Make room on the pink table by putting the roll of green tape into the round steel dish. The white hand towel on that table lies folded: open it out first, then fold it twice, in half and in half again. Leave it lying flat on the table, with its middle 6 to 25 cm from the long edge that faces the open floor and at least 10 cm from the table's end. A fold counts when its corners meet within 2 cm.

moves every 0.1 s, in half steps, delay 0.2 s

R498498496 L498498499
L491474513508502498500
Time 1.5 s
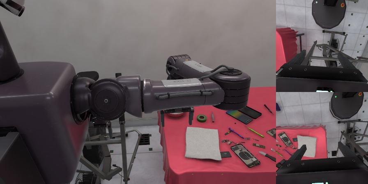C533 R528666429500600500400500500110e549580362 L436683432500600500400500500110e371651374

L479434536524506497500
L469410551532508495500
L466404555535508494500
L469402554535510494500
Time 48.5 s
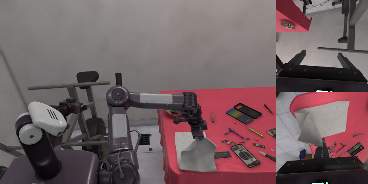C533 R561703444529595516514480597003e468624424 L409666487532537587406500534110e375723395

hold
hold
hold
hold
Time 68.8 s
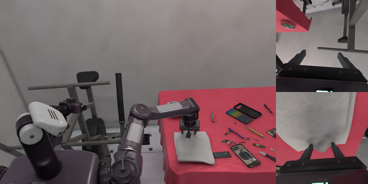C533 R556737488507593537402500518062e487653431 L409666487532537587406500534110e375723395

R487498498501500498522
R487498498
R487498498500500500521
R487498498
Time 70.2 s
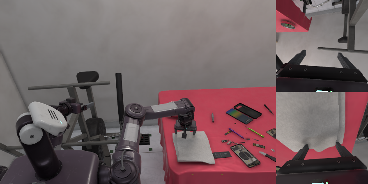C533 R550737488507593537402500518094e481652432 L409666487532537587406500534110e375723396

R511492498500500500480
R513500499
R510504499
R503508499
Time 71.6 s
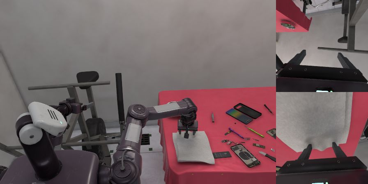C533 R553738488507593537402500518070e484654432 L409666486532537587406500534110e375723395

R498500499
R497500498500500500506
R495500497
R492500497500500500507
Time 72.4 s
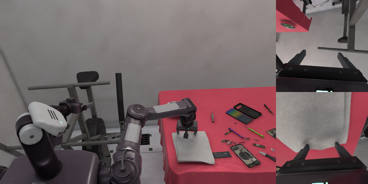C533 R553738488507593537402500518089e483654432 L409666487532537587406500534110e375723396

R491500496
R489500498
hold
hold
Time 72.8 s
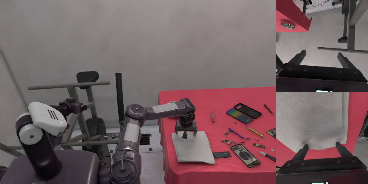C533 R551738488507592537402500518095e482653432 L409666486532537587406500534110e375723396

hold
R496484495
R497466493
R497458493
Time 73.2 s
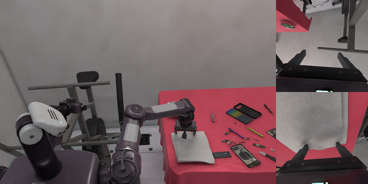C533 R551738488507593537402500518095e481653432 L409666486532537587406500534110e375723396

R499456494e498476496
R499458494e502476497
R499460494e502480497
R499476494
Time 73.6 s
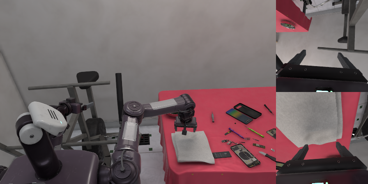C533 R550729487507592537402500518096e480649432 L409666487532537587406500534110e375723395

R499490497
R498498499
hold
R494500498498500499461
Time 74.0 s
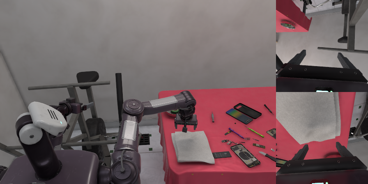C533 R551725487507593537402500518096e480646431 L409666487532537587406500534110e375723395

R480510501494494501500
R463522505490490501460
R455526506487488501500
R455526504486488503500
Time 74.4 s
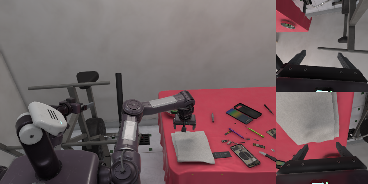C533 R548727487505594535401500515096e480647431 L409666486532537587406500534110e375723395

R467524502489492502460
R480522501493496500500
R491516499
R494514498500498500500
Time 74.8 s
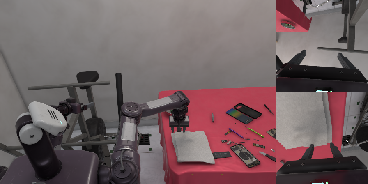C533 R540733489502596526400500508048e478650432 L409666487532537587406500534110e375723395

R497514498
R499514497
R499508497
hold
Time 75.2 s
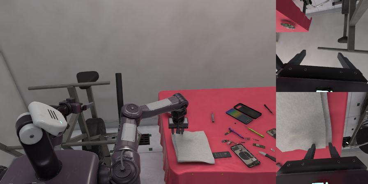C533 R539737489502597526400500507044e477653432 L409666486532537587406500534110e375723395

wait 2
R498500499
R498502499
hold
R498500499
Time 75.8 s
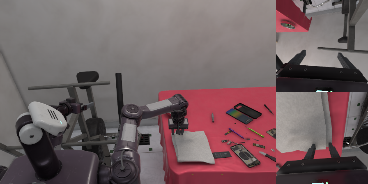C533 R539738489502597526400500507044e478653432 L409666487532537587406500534110e375723395

R498502499
R498502499500500500460
R498500499500500500460
R498500499500500500460
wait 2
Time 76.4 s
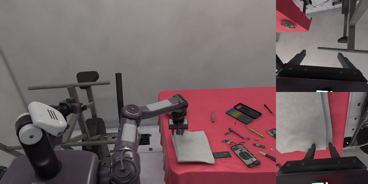C533 R539738489502597525400500507044e478654432 L409666486532537587406500534110e375723395

R497500498500500500490
R499502497500500500492
R499502497500500500490
R499502497500500500490
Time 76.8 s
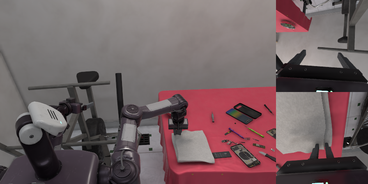C533 R539738489502597525400500507020e477654432 L409666487532537587406500534110e375723395

R499502497500500500490
R498502499500500500495
R498504499500500500495
R499502497500500500494
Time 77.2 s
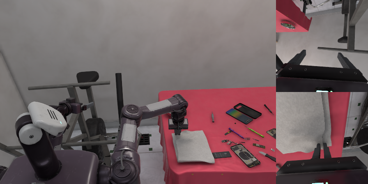C533 R539738489502597526400500507010e478654432 L409666486532537587406500534110e375723395

R499502497500500500494
hold
hold
hold
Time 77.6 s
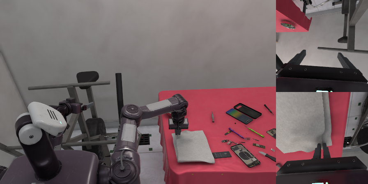C533 R540738489503597526400501507007e477654432 L409666486532537587406500534110e375723395

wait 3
R495496497
R491496496
R483498496
R479500496499500502490
R476500493
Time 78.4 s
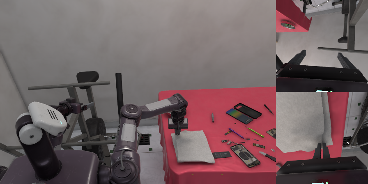C533 R539737489503597526400501507006e477653432 L409666487532537587406500534110e375723395

R477502492
R474502492
R476502493
R482502495
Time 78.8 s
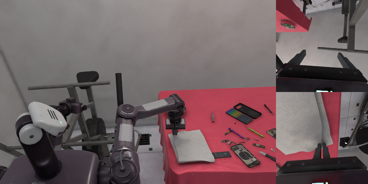C533 R535737488502597526400500507005e473653432 L409666486532537587406500534110e375723396

hold
hold
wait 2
R494496498
R497488498
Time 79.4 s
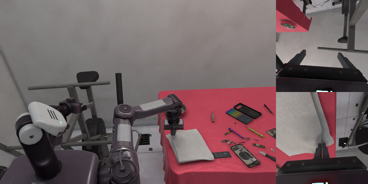C533 R532737487502597526400500507003e470653432 L409666486532537587406500534110e375723396

R497482498
R498480499
R498486499
hold
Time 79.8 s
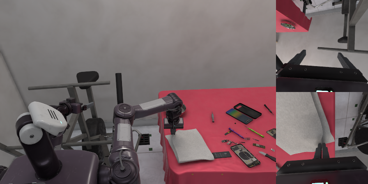C533 R532735487502597525400500507003e470652432 L409666487532537587406500534110e375723396

hold
R490494493500494500500
R482492491503486499500
R481492490503484499500
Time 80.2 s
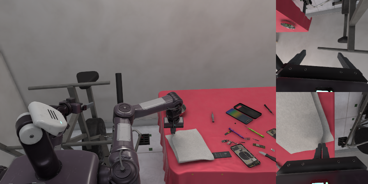C533 R532734487502597525400500507003e470651432 L409666487532537587406500534110e375723396

R482496488500484500500
R482500491500486500500
R484504492500488500500
R487508491500490500500
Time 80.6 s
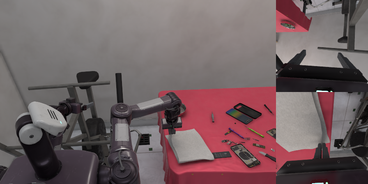C533 R528733485499596526400500495003e467651432 L409666486532537587406500534110e375723396

R489508491500492500500
R492504494500494500500
R495500497
hold
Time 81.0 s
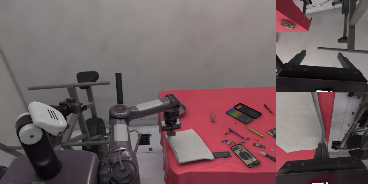C533 R526735484497596526401500488003e465652432 L409666487532537587406500534110e374723396

hold
R498498499500500500522
hold
hold
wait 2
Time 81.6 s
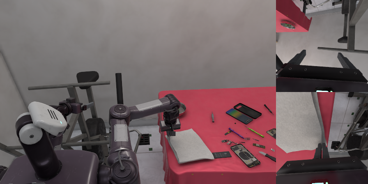C533 R526735484497597526401500488004e465653432 L409666487532537587406500534110e374723396

hold
R499494497
R499478497e499484497
R499462497e505466496
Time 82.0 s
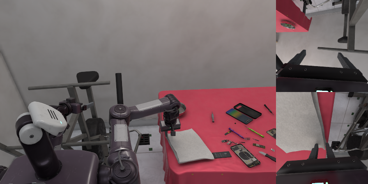C533 R526735484497597526401500488025e465653432 L409666487532537587406500534110e374723395

R503456499500502500500e511458495
R513462502500504500507e518462495
R528470504500508500500e530476498
R542476506500514500513e536488500
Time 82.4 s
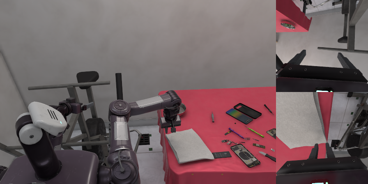C533 R526727484497596526401500489025e465646431 L409666486532537587406500534110e375723396

R548480508500518500500
R549482509500518500506
R552484508500516500500
R548484508501516498500
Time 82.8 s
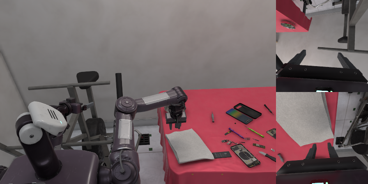C533 R536723486500597526400500500043e473642431 L409666487532537587406500534110e375723395

R528490504501510498500
R507494500
hold
hold
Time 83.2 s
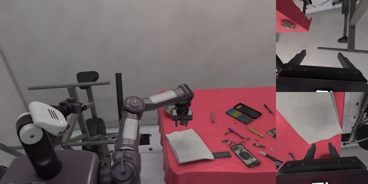C533 R544721487502597526400500509044e481642430 L409666487532537587406500534110e375723395

R499496490499514502503
R500496481498528503507
R499494476498532503500e489488498
R499492476497532505503e494480494
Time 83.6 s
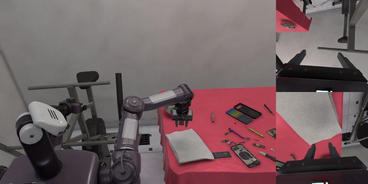C533 R545720486503597525401499516044e481641430 L409666487532537587406500534110e375723395

R498492477497534505500e496482495
R501494477498534503504e495486497
R499494476498532503500e494492498
R499492476495532504503
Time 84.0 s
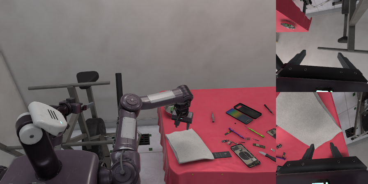C533 R545719482506597522408497540057e478638429 L409666486532537587406500534110e375723395

R499492476495532504500
R500492478498532503503
R501494477498532503500
R499494476497532505503
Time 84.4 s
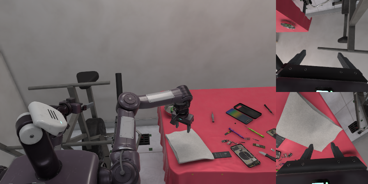C533 R545718477508598518421495562063e476635429 L409666487532537587406500534110e375723395

R499494476497532505500
R498492477498532503503
R498494477496532502500
R498494477495532504504e503488495
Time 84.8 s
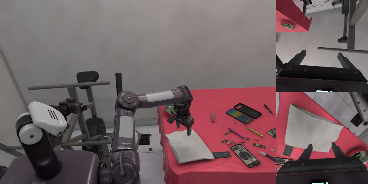C533 R545717472509599514439494579069e475633428 L409666487532537587406500534110e375723395

R498494477497532505500e506486494
R499492476498532503503e508488496
R499492476498532503500
R497494479498530503500
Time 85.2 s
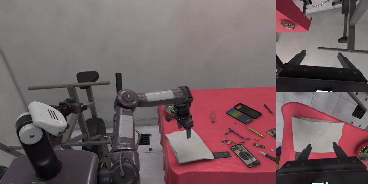C533 R545716467508599509461495592076e475631427 L409666487532537587406500534110e375723395

R498496484498518503500
R499498494499506502500
hold
hold
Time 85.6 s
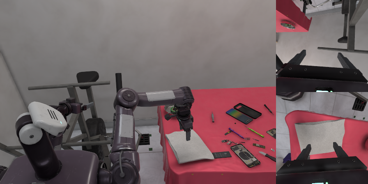C533 R545716464507600506477496597076e475628426 L409666486532537587406500534110e375723395

R513524509498500499500
R528550519497502501500
R535562523495502504500
R533558522496502502500
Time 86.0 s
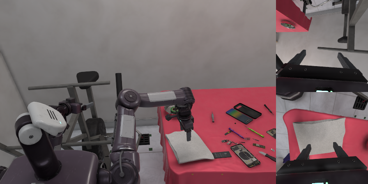C533 R547720465507600505478497597076e477630427 L409666486532537587406500534110e375723395

R525546517499502502500
R515534510499500502500
R507526504
R502524501
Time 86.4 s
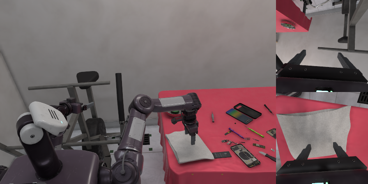C533 R554732470505600502479499598076e490639428 L409666487532537587406500534110e375723395

R498520499
R499516497
R499508497
hold
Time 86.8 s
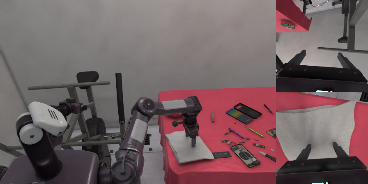C533 R555737471505600501479500598076e493643429 L409666487532537587406500534110e375723395

R497498498
hold
hold
hold
